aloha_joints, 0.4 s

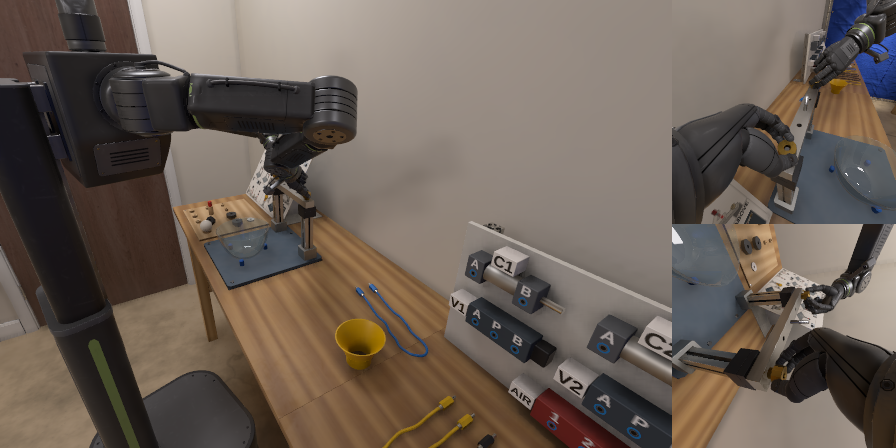R joints 92 49 -125 126 7 -45 39, 489 -128 224, 59 -23 -77, 37 93 0, 17, tips 10 25 104, 18 54 105, 2 55 105, -8 34 50, -18 33 45. L joints 71 27 -86 50 134 -74 -41, 548 96 226, -57 -28 -77, -45 90 0, 16, tips 12 -26 104, 21 -53 104, 7 -56 105, -9 -36 47, -18 -35 43. Torso joints 851. Base. Camera -139 -853 590, 65 62 -44, 69 -72 2
[1.243, 0.472, -1.500, 0.876, 2.336, -1.284, -0.719, 0.20, 0.012, -0.026, 0.104, 0.021, -0.053, 0.104, 0.007, -0.056, 0.105, -0.009, -0.036, 0.047, -0.018, -0.035, 0.043, 1.599, 0.858, -2.178, 2.192, 0.123, -0.789, 0.678, 0.21, 0.010, 0.025, 0.104, 0.018, 0.054, 0.105, 0.002, 0.055, 0.105, -0.008, 0.034, 0.050, -0.018, 0.033, 0.045, 0.851, 0.000, 0.000, 0.000]

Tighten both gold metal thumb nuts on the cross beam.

[1.241, 0.470, -1.499, 0.872, 2.336, -1.287, -0.724, 0.02, 0.015, -0.060, 0.086, 0.017, -0.036, 0.097, 0.005, -0.040, 0.098, -0.009, -0.036, 0.047, -0.018, -0.035, 0.043, 1.516, 0.749, -2.079, 2.201, 0.192, -1.159, 0.836, 0.02, 0.017, 0.058, 0.086, 0.017, 0.036, 0.098, 0.004, 0.037, 0.096, -0.008, 0.034, 0.048, -0.018, 0.034, 0.043, 0.851, 0.000, 0.000, 0.000]
